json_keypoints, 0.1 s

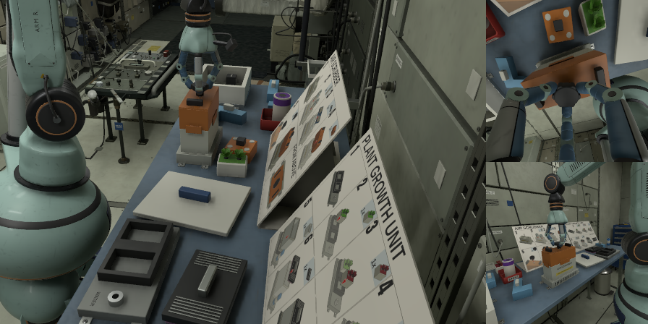R 302 -33 182, 0 0 -100, -100 -6 0, 34, tips 0 -26 146, 21 12 146, -21 12 146. Base. Camera -132 -975 573, 45 74 -51, 87 -50 3
{"arm": {"points": [301.8, -32.5, 301.7, 328.7, -31.3, 181.7, 275.1, -34.6, 181.7], "thumb": [0.0, -25.7, 146.3], "index": [20.9, 11.9, 145.9], "middle": [-21.5, 12.3, 145.9]}, "base": [0.0, 0.0, 0.000]}

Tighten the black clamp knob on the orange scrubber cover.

{"arm": {"points": [300.9, -31.9, 302.7, 329.9, -29.5, 182.8, 272.4, -35.3, 182.7], "thumb": [0.0, -28.8, 146.3], "index": [23.5, 13.5, 145.9], "middle": [-24.0, 13.8, 145.9]}, "base": [-0.1, -0.1, 0.000]}
